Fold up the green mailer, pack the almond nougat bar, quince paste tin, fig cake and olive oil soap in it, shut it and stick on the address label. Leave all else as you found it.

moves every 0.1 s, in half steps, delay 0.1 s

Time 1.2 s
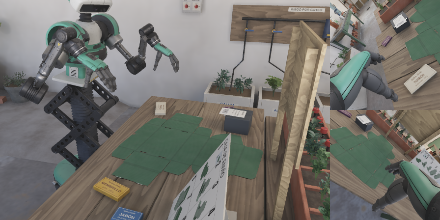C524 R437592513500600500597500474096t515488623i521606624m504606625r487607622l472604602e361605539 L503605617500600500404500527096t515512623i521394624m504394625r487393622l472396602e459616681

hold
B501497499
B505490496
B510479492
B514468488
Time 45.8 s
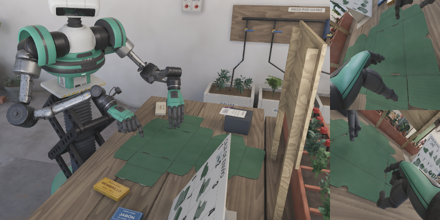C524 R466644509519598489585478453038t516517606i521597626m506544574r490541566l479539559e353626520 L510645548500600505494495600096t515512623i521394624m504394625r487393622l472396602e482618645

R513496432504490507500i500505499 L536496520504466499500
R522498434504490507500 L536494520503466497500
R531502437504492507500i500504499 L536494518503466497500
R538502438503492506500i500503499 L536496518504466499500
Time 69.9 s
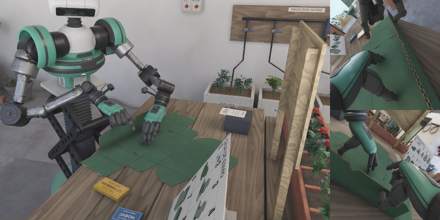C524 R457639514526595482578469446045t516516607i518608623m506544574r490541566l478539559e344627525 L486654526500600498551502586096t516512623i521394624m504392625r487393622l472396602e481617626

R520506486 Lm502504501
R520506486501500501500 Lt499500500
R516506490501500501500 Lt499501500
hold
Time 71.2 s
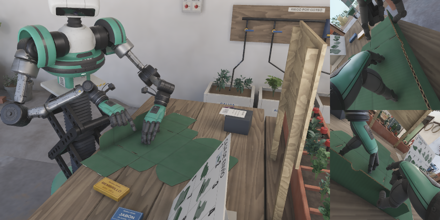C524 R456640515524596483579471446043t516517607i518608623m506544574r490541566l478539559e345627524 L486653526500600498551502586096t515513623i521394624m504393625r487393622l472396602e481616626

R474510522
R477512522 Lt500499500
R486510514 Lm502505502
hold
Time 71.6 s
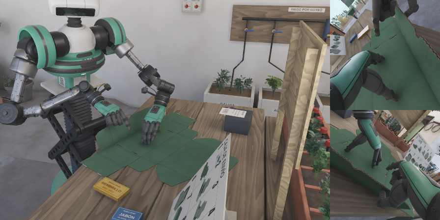C524 R451642520524596483579471446043t516517606i518608623m506544574r490541566l478539559e339627526 L486653526500600498551502586096t515512623i521394624m504393625r487393622l472396602e481616626

Lt500499500
Lm502506501
hold
Lt500501500
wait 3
R509496492
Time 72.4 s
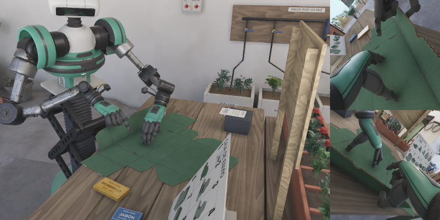C524 R451642520524596483579471446043t516517606i518608623m506544574r490541566l478539559e339627526 L486653526500600498551502586096t515513623i521394624m504393625r487393622l472396602e481616626

R520492483 Lt500499500
R527490476 Lm503506502
R533490474
R533494474
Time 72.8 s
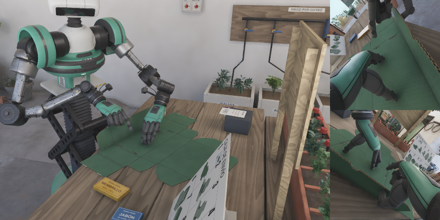C524 R454641517524596483579471446043t516517607i518608623m506544574r490541566l478539559e342627525 L486653526500600498551502586096t515512623i521394624m504393625r487393622l472396602e481616626

R532500475
R530506477e524498488 L497512506m502507501
R527508479 Lt500501500
R522510482
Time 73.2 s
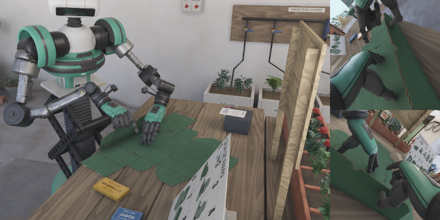C524 R460641512524596483579471446044t516517607i518608623m506544574r490541566l478539559e348627523 L486653526500600498551502586096t515512623i521394624m504393625r487393622l472396602e481616626

R519510485
R517512486
R516510488 Lt500499500
hold
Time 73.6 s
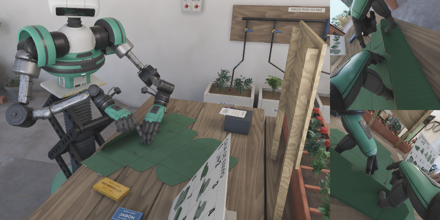C524 R464643509524596483579471446044t517516607i518608623m506544574r490541566l478539559e351627523 L485653526500600498551502586096t515513623i521394624m504394625r487393622l472396602e481617626

R504504496 L499512504506502500500m502506502
hold
hold
hold
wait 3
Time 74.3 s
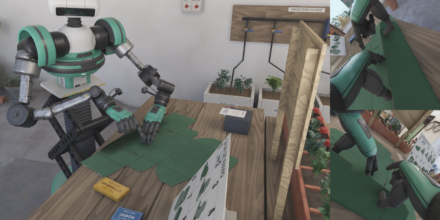C524 R465643508524596483579471446044t516516607i518608623m506544574r490541566l479539559e352627523 L485653526500600498551502586096t515512623i521394624m504394625r487393622l472396602e481617626

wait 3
R493496504
R483490511
R473486521
R467488526 Lm501505501
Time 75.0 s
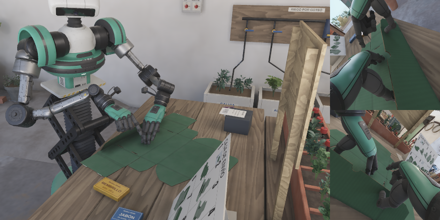C524 R463642510524596483579471446043t517517606i518608623m506544574r490541566l479539559e351627523 L485653526500600498551502586096t515512623i521394624m504394625r487393622l472396602e481617626

R466494528
R466498528
R466504528
R468508525
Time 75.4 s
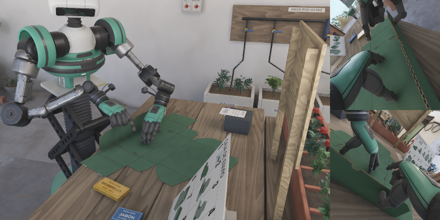C524 R456640516524596483579470446043t516517606i518608623m506544574r490541566l479539559e345627524 L485653526500600498551502586096t515512623i521394624m504394625r487393622l472396602e481617626

R480506517 Lt501500500
hold
R500502500 Lt501499500
Lt501498500
Lt501496500
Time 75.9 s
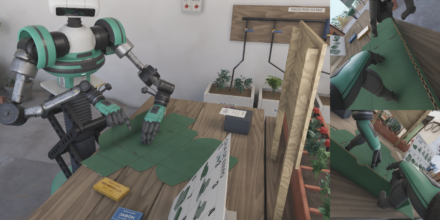C524 R452641519524596483579471446043t516517606i518608623m506544574r490541566l478539559e341627526 L485653526500600498551502586096t516512623i521394624m504394625r487393622l472396602e481617626

Lt500497501
Lt500498501
hold
Lm502504501
Lt499499500
hold
Lm502504502
hold
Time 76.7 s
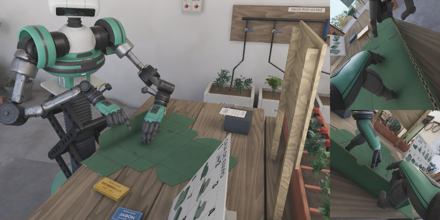C524 R452641519524596483579471446043t516517606i518608623m506544574r490541566l478539559e341627526 L485653526500600498551502586096t516509623i521394624m504394625r487393622l472396602e481616626

hold
hold
hold
hold
Lm501504501
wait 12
Lt499499500
hold
Lm502503501
hold
hold
hold
hold
hold
hold
hold
hold
hold
Lt500499500
hold
hold
hold
L499512504
hold
hold
hold
hold
Lm501504500
hold
Lm501504501
hold
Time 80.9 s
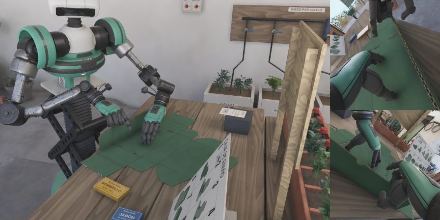C524 R452641519524596483579471446043t516517606i518608623m506544574r490541566l478539559e341627526 L485654526500600499551501586096t515509623i521394624m504393624r487393622l472396602e481616626

hold
hold
Lm501504502
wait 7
Lm501505501
hold
hold
hold
hold
hold
Lm502505502
hold
hold
Lt501500500
hold
hold
hold
R500464494 L496478504504496499500t499488502i500505501m500507500r500506500l500504502
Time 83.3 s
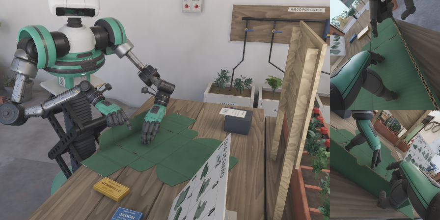C524 R452641519524596483579471446043t516517606i518608623m506544574r490541566l479539559e341627526 L485653526500600498551502586096t516509623i521394624m504394625r487393622l472396602e481617626

R499432484501498501500e520488472 L493446504504490499500t499483502i500511501m500512500r500511500l500508504
R494432467501488501500 L487426501501478499500t499484501i500512500m499510499r500512500l500507504
R487458446501476504500 L482430504500470500500t500491500i500512500m500511500r500512500l500505502
R483476430501468504500 L477434502499466501500t500499500i500512500m500512500r500512500l501506503
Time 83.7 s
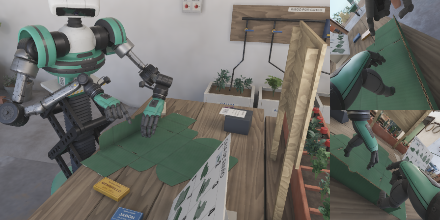C524 R452633516524596484580471447043t516517606i518608623m506544574r490541566l479539559e343624521 L485646526500600499547501588077t515496625i521403625m504403626r488402622l472401605e483615627

R482482423501466504500 L479436501497464503500t500501500i500506500m500505500r500505500l501508503
R480484422503466503500 L479450501497464503500t500499500i500504500m500505500r500505500l500509502
R482482423503466503500 L479464504497466500500i500502500l500506501
R480484422501464504500 L480480505497466500500t500490500i500507500m500504500
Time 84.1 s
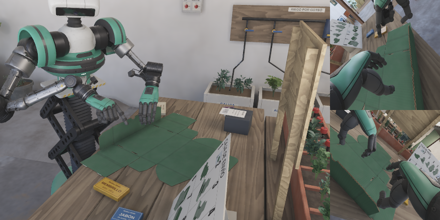C524 R449628502523597490590475466043t516517606i518608623m506544574r490541566l479539559e334612510 L480633527500600497523503597062t515492625i521415625m504414625r488413622l473410609e483616629

R480484422501464504500 L481490507499464499500t500499500i500501500m500501500
R482486423503466503500 L481498507500464500500
R486490428503466503500 L481498507500464500500
R496506435500464503500 L481500507497466500500
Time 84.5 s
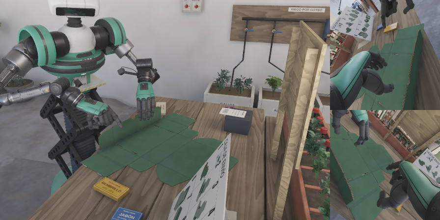C524 R444624485522598497597478492043t516517606i518608623m506544574r490541566l478539559e330601504 L476629528501600496494504600055t515488625i521418625m504417625r488416622l472414609e480618630

R507522444500464503500 L481500510499466499500
R512530446500464503500 L481500510499464499500
R512530446499464501500 L481498507499464499500
R511530448499464501500 L480498505499466499500
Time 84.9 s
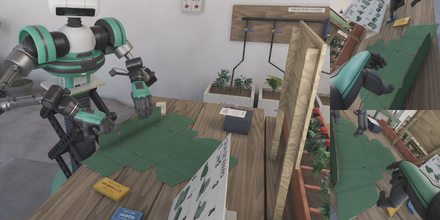C524 R445627472520598503596480517043t516517606i518608623m506544574r490541566l478539559e340602501 L472629530502600495469506595057t515489625i521417625m504417625r488416622l472414609e476622630

R511530448499466501500 L480498508500466500500
R511528448497466503500 L480498508499464499500
R512524452497468503500 L481498507499464499500
R508514470499478501500 L481500507499466499500
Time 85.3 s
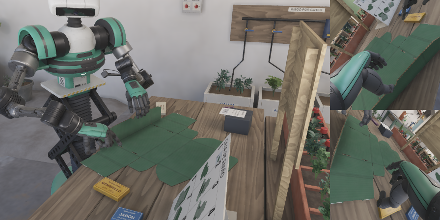C524 R447633461517598508589481541043t516517606i518608623m506544574r490541566l478539559e356602498 L468629531504600494446507584057t515489625i521417625m504417625r488416622l472414609e472624627

L481502507500466500500
L484510507500470500500
R497500500 L486522505500478500500
L490538504
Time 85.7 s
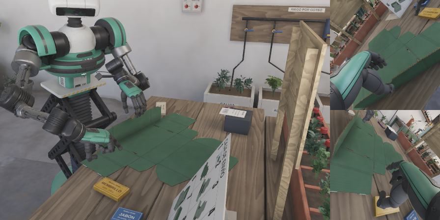C524 R448635457516598509585481550043t516517606i518608623m506544574r490541566l479539559e363599496 L465629533506600494427508568057t515489625i521417625m504417625r488416622l472414609e467626623

L493552504500496500500
L496560504e497512528
L496556504
L497536503
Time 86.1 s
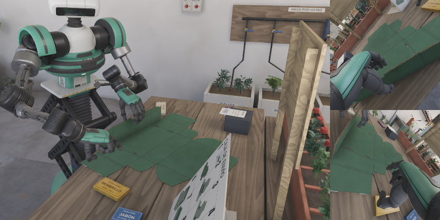C524 R448635457516598509585482550043t516517606i518608623m506544574r490541566l478539559e363599496 L463639533506600495424508564057t515489625i521417625m504417625r488416622l472414609e464628626

hold
hold
hold
Rt504502501i500502500m500500501
Rt526515504i502512495m500499515r500499504l500500501
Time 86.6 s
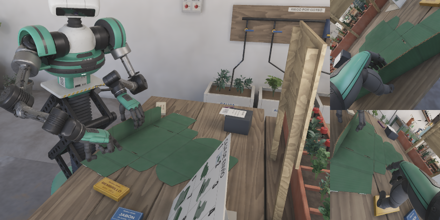C524 R448635457516598509585482550043t516518607i518608623m506544574r490541566l478539559e363599496 L462644534506600495424508564057t515489625i521417625m504417625r488416622l472414609e464629628

Rt546535497i505524486m498529545r498509534l500499513
Rt547553483i507529478m497582543r493551553l493522540
Rt524561469i506520483m499601512r493594530l483565536
Rt495553469i504511489m501573484r495587499l479577511
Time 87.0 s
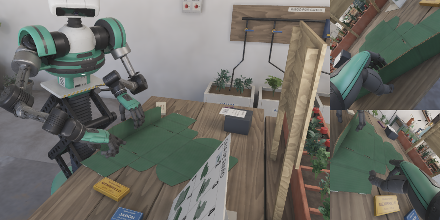C524 R448635457516598509585482550041t570560600i524634607m503599627r486569616l477548592e363599496 L462644534506600495424508564057t515489625i521417625m504417625r488416622l472414609e464629628

Ri502506494m501529483r499548482l487556487
Rt486515491i501505495m500510491r500515489l497521487
Rt492505498m500506494r500508492l502507494
R499500501i500503496m500505495r500506494l501504496
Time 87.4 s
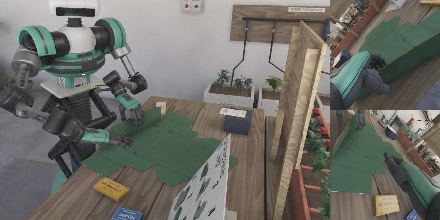C524 R448635457516598509585482550028t559602574i527641600m504649607r483639604l459618590e363599496 L463644534506600495424508564057t515489625i521417625m504417625r488416622l472414609e464629628

R496500501t498501500 L499500501 B500499502
R491498503500502500500t500500501m500501499l500502498 L497500503500502500500 B501497505
R487498504500504500500i501503496l500502499 L496500501501504499500 B502495507
R484500504 L493500501501504499500 B503494509
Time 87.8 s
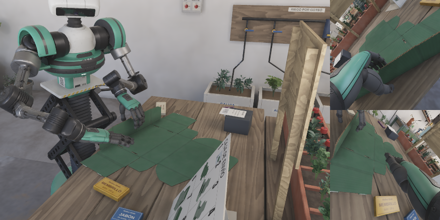C524 R448635458516598508585482550028t556604574i526641600m504654602r483645598l460622586e362600496 L463644534506600495424508564057t515489625i521417625m504417625r488416622l472414609e464629629

R482502504501504501500t501500500 L493500501500504500500 B503493511
R479500507500506500500i500503496 L493500504500506500500 B504491513
R473500509500506500500t501500500 L491498506500506500500 B505490515
R470500509500506500500i500503496 L489498505500506500500 B505489517
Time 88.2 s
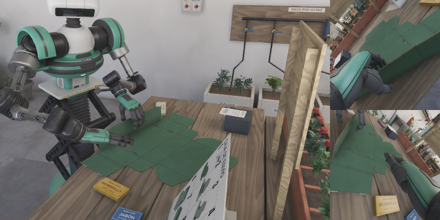C524 R448635458516598508585482549029t557603574i527642599m504654602r483645598l460623585e359601493 L463644534506600495424508564057t515489625i521417625m504417625r488416622l472414609e462629629

R470502509501508501500t498501500i500502498 L489500505500508500500 B505488519
R466500511500508500500i500503496 L487500507500508500500 B506487520
R463498511500508500500t499500500i500502497 L486500505500508500500 B507486521
R463500511500508500500 L486500505500510500500 B507485522
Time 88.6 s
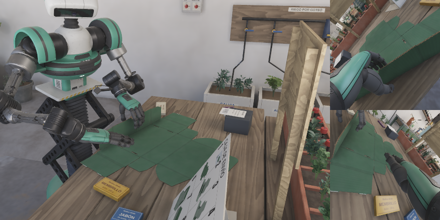C524 R447635458516598508585482550030t556604574i527644596m504654602r483645598l460623585e355602487 L463644534507600495424508564057t515489625i521417625m504417625r488416622l472414609e460630630

R462500512500508500500i500499501 L487500507500510500500 B507485524
R460500513500510500500 L486500508500510500500 B507485524
R460498513503510500500 L486500508500508500500 B507484524
R460500513503510500500 L484498507500508500500 B507484524
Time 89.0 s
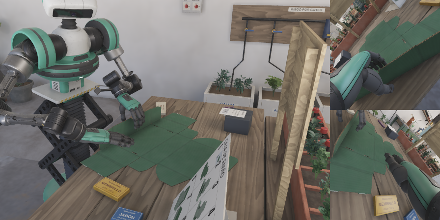C524 R448635458516598508585482549030t556604574i527644597m504654602r483645598l460623585e349601479 L463644534507600495424508564057t515489625i521417625m504417625r488416622l472414609e457630630

R460500511500508500500 L486500505500510500500 B507484524
R462500512500508500500e446472502 L487500507500510500500 B507485524
R463500513500508500500 L487500507500508500500 B507485523
R464500512501508501500 L487498507500508500500 B506486522
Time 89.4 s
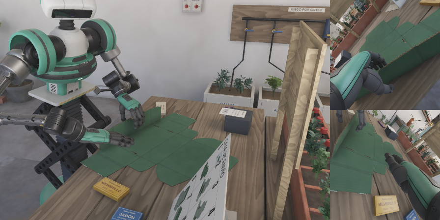C524 R448635457516598508585482550030t556604574i527643597m504654602r483645598l460623585e345597471 L463644534507600495424509564057t515489625i521417625m504417625r488416622l472414609e453630631

R466500511501508501500 L487498507500508500500 B506486521
R467500509500508500500 L487500507500508500500 B506487520
R470498509500508500500 L489500505499508501500 B505488518
R473500509500506500500 L490500504499506501500 B505489516
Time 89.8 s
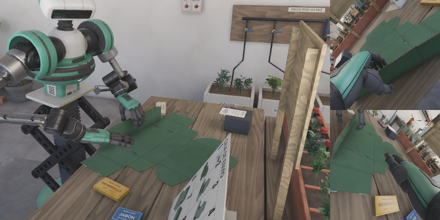C524 R448635457516598508585482550030t556604574i527643597m504654602r483645598l460623585e342592463 L463644534507600495423509564057t515489625i521417625m504417625r488416622l472414609e450630631

R476500509500504500500 L491498506500506500500 B504490515
R479500507501504501500 L493500504 B504492513
R483500505500504503500 L494500503500504500500 B503493511
R486498505 L496500504500504500500 B503494508
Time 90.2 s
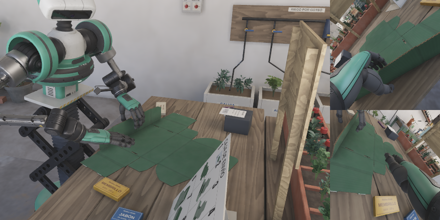C524 R448635457516598509585482550030t556604574i527643597m504654602r483645598l460623585e341593460 L463644533507600495423509563057t515489625i521417625m504417625r488416622l472414609e447630631

R490498504500502500500 L497500503 B502496506
B501498504
R497500503 L499498501
hold
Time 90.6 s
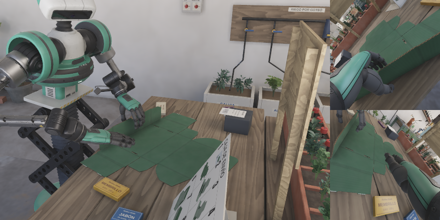C524 R449635457516598509585482550030t556604574i527643597m504654602r483645598l460623585e341594459 L463644533507600495423508563057t515489625i521417625m504417625r488416622l472414609e446630631

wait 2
Lt500497500i500504500m500504500r500503500l500503500
L501500499t500496500i500505500m500505500r500505500l500505500
Lt500496500i500505500m500505500r500505500
L500500500t500496500i500505500m500505500r500505500l500504500
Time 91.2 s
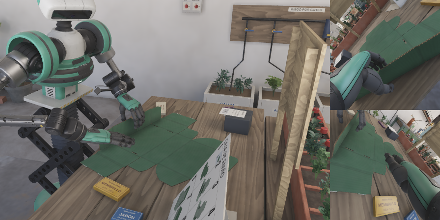C524 R448635457516598509585482550030t556604574i527643597m504654602r483645598l460623585e341594459 L463644533507600495423509563051t515487625i521421625m504420626r488419622l473418609e446630631

Lt500496500i500505500m500505500r500505500l500505500
Lt500496500i500505500m500505500r500505500
Lt500496500i500505500m500505500r500505500l500505500
Lt500496500i500505500m500505500r500505500l500505500
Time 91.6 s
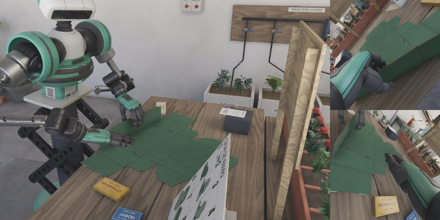C524 R448635457516598509585482550030t556604574i527643597m504654602r483645598l460623585e341594459 L463644533507600495423509563042t515483625i521426625m504426626r488424622l472423609e446630631

L500500500t500495500i500505500m500505500r500505500l500505500
R500500500 Lt500495500i500505500m500506500r500505500l500505500
R504510490501498499500 L500492500t500495500i500505500m500506500r500505500l500505500
R512522480503496497500 L500482500t500495500i500505500m500506500r500505500l500505500
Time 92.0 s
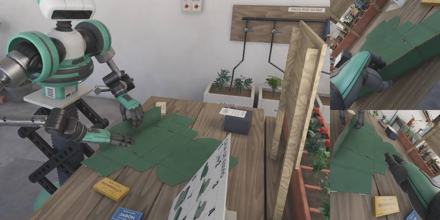C524 R448635457516598509584482550030t556604574i527643597m504654602r483645598l460623585e341594459 L463644533507600495423509563029t515477625i521433625m504433626r488432622l472430609e446630631

R515530475503494497500 L501476499t500495500i500505500m500506500r500505500l500505500
R513532473501494496500 L503476497t500495500i500505500m500506500r500505500l500505500
R513532473501494496500 L501476499t500495500i500505500m500506500r500505500l500505500
R515530475501494496500 L501476499t499495500i500505500m500506500r500505500l500506500
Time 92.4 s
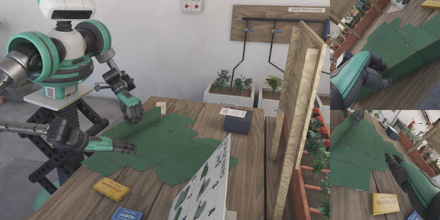C524 R451640454517598511582480553030t556604574i527643597m504654602r483645598l460623585e345596458 L463640533507600495423509563017t515472625i521439625m504440626r488437622l472435609e447629629

R515528475501494496500 L501476499t499495500i500505500m500506500r500505500l500506500
R513530473501494496500 L501476499t500494500i500505500m500505500r500505500l500506500
R513532473503494497500 L503478497t500494500i500506500r500505500l501505500
R515532475503494497500 L506478497t500497499i500502499m500501499r500506500l501505500
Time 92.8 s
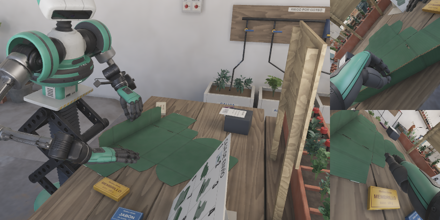C524 R454647447520597514579476557030t556604574i527643597m504654602r483645598l460623585e352600458 L464635533507600495423509563003t515465625i521446626m504448626r488444622l472444609e448629626

R516530476501496496500 L506478497t501488495i500506497m500503498r500507500l500506500
R515532475501496496500 L504478496t503474488i499515493m500507496r500501500l500501500
R513532479501494496500 L504478496t505465482i498518490m501509495
R514534483503492497500 L503478497i498516491m501508496
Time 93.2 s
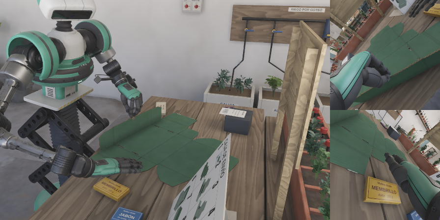C524 R457654442522596516576473559030t556604574i527643597m504654602r483645598l460623585e359605459 L465631532507600495423509563000t514459623i521452625m504452624r488451622l472449610e450628623

R514536489503494497500 L503476497i497516491l500499500
R513536490501494496500 L503476497t505472484
R513538490500494497500 L503476497i498520490
R514536492501492499500 L501476496
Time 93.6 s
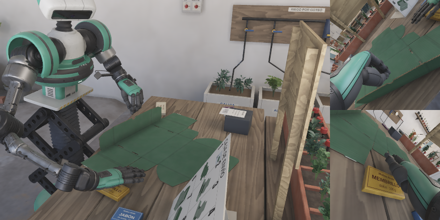C524 R460662440523595520572470562030t556604574i527643597m504654602r483645598l460623585e368609460 L465626531507600495423509563000t515454622i521449626m506451625r488449622l472448609e451627620

R510524496 L501484496
L501494499
hold
hold
